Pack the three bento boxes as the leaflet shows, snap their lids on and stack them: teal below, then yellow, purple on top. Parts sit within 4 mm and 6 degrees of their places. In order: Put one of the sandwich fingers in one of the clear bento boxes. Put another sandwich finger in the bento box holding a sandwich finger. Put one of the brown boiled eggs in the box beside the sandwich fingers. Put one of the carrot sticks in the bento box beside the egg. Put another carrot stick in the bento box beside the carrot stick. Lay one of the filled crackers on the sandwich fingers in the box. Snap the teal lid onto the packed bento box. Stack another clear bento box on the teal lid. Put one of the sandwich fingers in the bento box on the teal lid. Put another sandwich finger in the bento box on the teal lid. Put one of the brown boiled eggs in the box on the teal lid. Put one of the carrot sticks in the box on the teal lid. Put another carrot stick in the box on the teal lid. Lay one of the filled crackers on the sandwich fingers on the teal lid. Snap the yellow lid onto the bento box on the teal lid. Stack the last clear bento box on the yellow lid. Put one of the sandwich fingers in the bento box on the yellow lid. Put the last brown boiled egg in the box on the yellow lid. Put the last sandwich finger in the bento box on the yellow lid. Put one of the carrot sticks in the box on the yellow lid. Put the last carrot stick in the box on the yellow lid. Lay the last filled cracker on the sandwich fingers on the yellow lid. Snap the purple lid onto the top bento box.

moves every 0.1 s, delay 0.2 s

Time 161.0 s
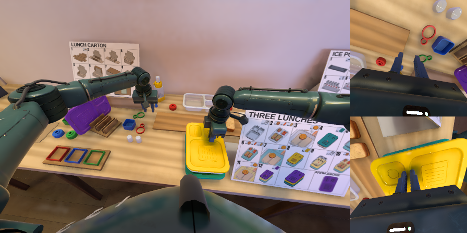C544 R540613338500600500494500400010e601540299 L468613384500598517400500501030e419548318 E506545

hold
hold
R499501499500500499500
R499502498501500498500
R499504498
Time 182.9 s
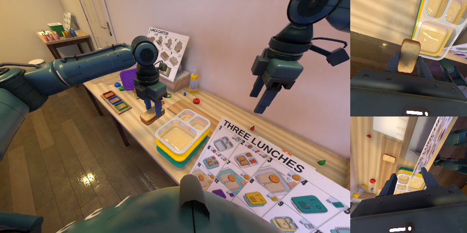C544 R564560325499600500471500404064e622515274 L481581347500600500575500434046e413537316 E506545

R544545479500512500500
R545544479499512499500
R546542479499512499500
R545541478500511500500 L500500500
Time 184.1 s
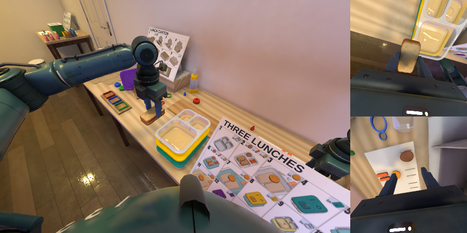C544 R620617300499600500427499432064e636537231 L481581347500600500575500434046e413538316 E506545

R501506498
hold
hold
hold
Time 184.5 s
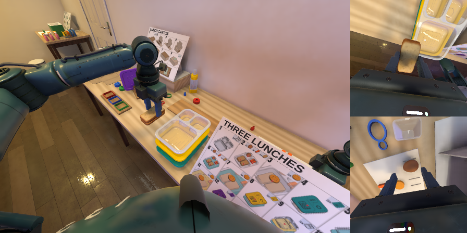C544 R622624298500600500426500433064e637538231 L481581347500600500575500434046e413538316 E506545

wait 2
R497512498501498501500
R494523497501496501500
R496525497500497500500
R499521498
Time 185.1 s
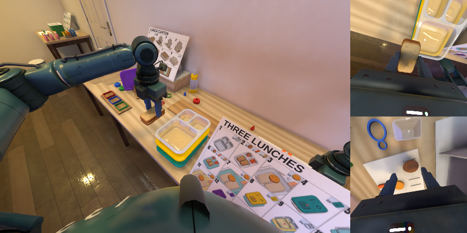C544 R621627297499600500427500432064e637538233 L481581347500600500575500434046e413538316 E506545

R500513499
R501506500500500500482
hold
R500501500
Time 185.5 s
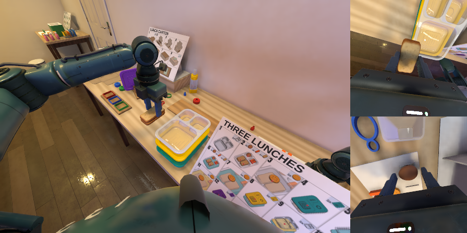C544 R621635297499600500428500430064e636539236 L481581347500600500575500434046e413538316 E506545

hold
hold
hold
R500498500500500500495
R500484500
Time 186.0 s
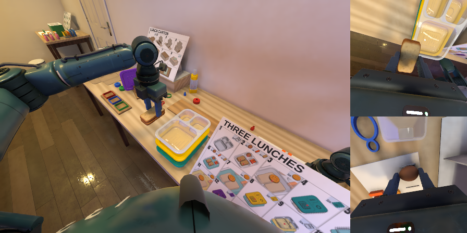C544 R621635297499600500428500430050e637539236 L481581347500600500575500434046e413538316 E506545

R499467501500499500500
R496451502500497500500
R491442504500494500500
R479445512500482500500
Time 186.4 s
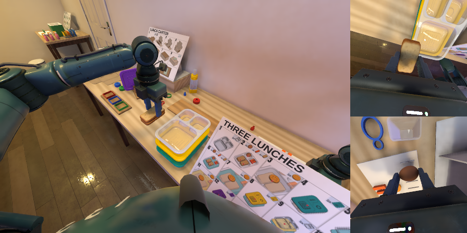C544 R620622297499600501430500429050e636537230 L481581347500600500575500434046e413538316 E506545

R465453521500469500500
R454468530499460500500e500492543 Le500500501
R447480534499454500500e496488556 Le500500501
R446486535500453500500e491485559
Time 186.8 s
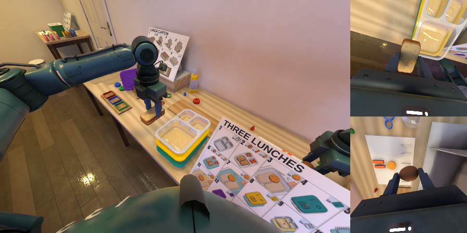C544 R606602306499600500465500406050e636536238 L481582347500600500575500434046e413538316 E506545

R446486534501453500500e485488559
R445486535500453500500e479489560
R444486536500452500500e473488559
R445487537501452501500e468488554
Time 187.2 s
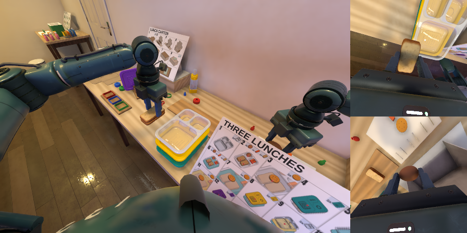C544 R582595321500600499537499407050e630530265 L481581347500600500575500434046e413538316 E506545

R446487537501452501500
R446487536500452500500
R446488535500452500500
R446488536501451500500
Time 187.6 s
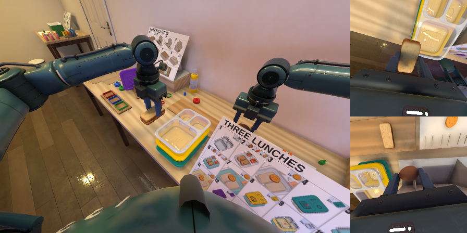C544 R558589338500600499589499455050e614525288 L481581347500600500575500434046e413537316 E506545

R447488535501452500500e450497534
R446487535501453500500e445496530
R445490535501452500500e439500527
R449507532500455500500e440509521
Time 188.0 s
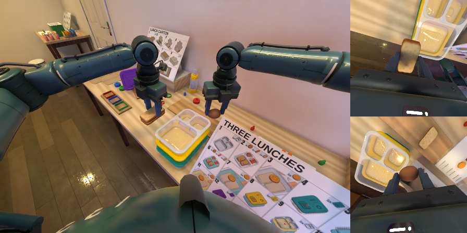C544 R534584353500600500596500527050e591525304 L481581347500600500575500434046e413538316 E506545

R458523527501463500500
R475530517501477501500
R491528508501490501500
R500518503
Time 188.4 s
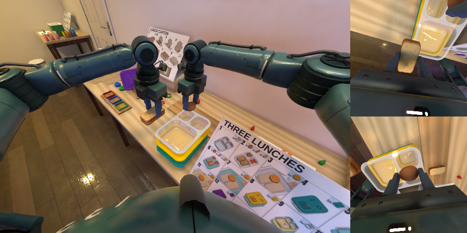C544 R515591364500600499568501573050e568531311 L481581347500600500575500434046e414538316 E506545

R501507501
hold
hold
hold
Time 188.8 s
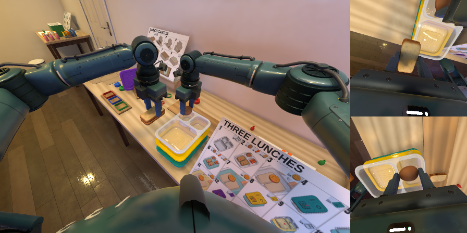C544 R515596365500600500566500575050e568533311 L481581347500600500575500434046e413538316 E506545

hold
R500500500
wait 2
R500511502
R500522503500501499500
R500521503
R500514502
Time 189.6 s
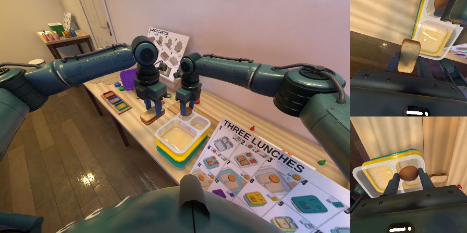C544 R515601366500600500567500574050e566536311 L481581347500600500575500434046e413538316 E506545

R501509500
R500505500
R500502500
hold
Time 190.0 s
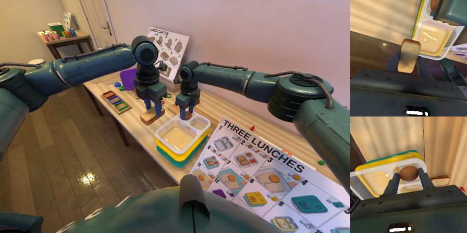C544 R515605366501600500567499574050e566539311 L481581347500600500575500434046e413538316 E506545

hold
R500500500500500500514
R500500500500500500503
R500500500500500500491
hold
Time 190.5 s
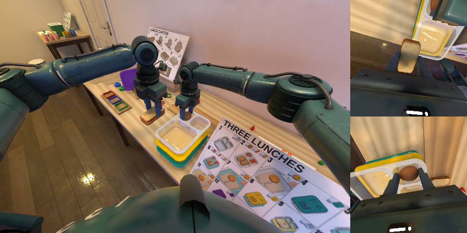C544 R515605366501600500567499574054e566539311 L481581347500600500575500434046e413538316 E506545

R501497500 L502501500
R502485500500499500500 L512506498
R507474500500494500500e509483499 L524513497500501500500e507503503
R527478500500477500500e524485497 L535521497e529509510
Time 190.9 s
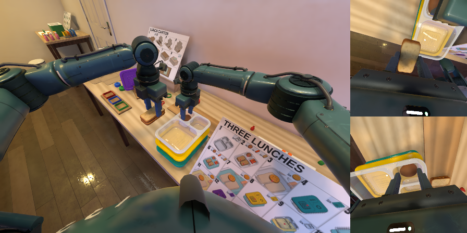C544 R515604366501600500567499574044e566537311 L482582347500600500575500434046e415538317 E506545

R547491501500460500518e539494493 L541525498e537514511
R558507500500452500500e544503490 L533525498500501500500e528511507
R559517499499451500500e543508487 L519519499e516509503
R558521498499450500500e538510486 L508511499e507506501
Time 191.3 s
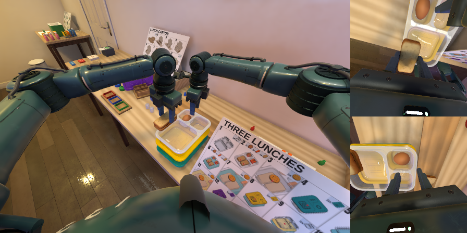C544 R529597366500600501530499595049e581534308 L497591346500600500574500433046e428542321 E506545

R557524499500450500500e534510485
R552532500500455500500 L500501500
R545537500500461499500
R529536500500474499500
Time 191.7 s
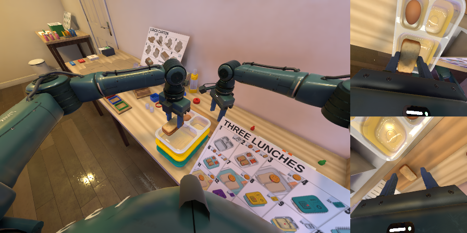C544 R555607366500600500458499591062e596539302 L500595345500600500574500433046e429544321 E506545

R513529501500488500500
R503517501
R500507500
R500501500501500500500
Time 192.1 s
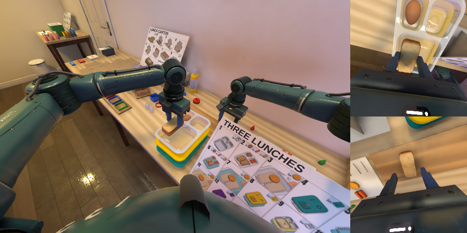C544 R565621366500600500431500573062e597546301 L500595345500600500574500433046e429544321 E506545

hold
hold
hold
L500509498
